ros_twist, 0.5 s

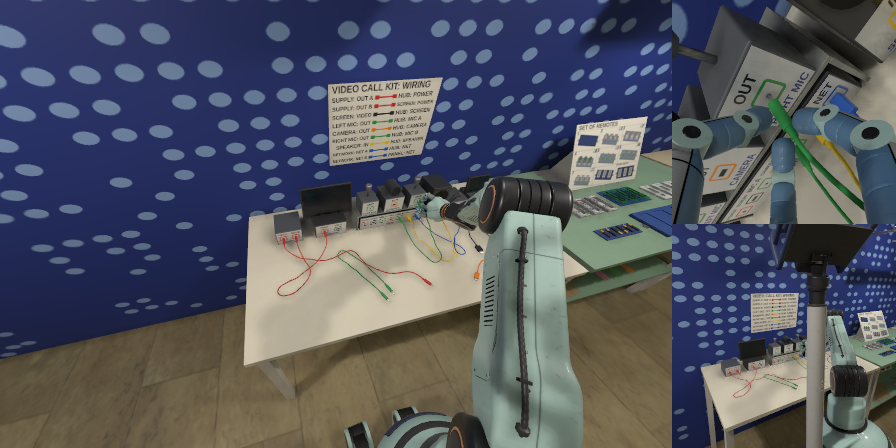R 680 -343 126, 86 1 -51, -51 -1 -86, 17, tips 0 -18 147, 14 8 146, -14 8 146. Base. Head -14 44. Camera 52 190 731, 70 -17 -69, -24 -97 0

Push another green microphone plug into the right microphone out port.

twist: {linear: {x: -0.001, y: -0.003, z: -0.001}, angular: {x: 0.00, y: -0.20, z: -0.01}}
gripper: {position: 0.019}
thumb: {thumb_x: 0.000, thumb_y: 0.000, thumb_z: 0.000}
index: {index_x: 0.002, index_y: 0.001, index_z: 0.001}
middle: {middle_x: -0.002, middle_y: 0.002, middle_z: 0.000}
cmd_vel: {linear: {x: 0.000, y: 0.000}, angular: {z: 0.000}}
head: {pan: 0.00, tilt: 0.00}
